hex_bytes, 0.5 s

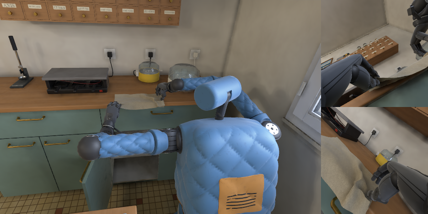R 24 557 1071, -16 94 30, -43 -34 84, 30, tips 17 24 123, 26 70 125, 6 70 124, -15 70 121. L -224 574 953, 10 12 99, -2 99 -12, 0, tips 16 -37 124, 24 -50 125, 6 -47 125, -13 -48 121. Camera 1462, 2 51 86, 100 -5 0

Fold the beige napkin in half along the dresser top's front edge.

800800800800800800A378008008008008008008008008008008008008068237EE800800800FF5800800800800800800800800800800800800
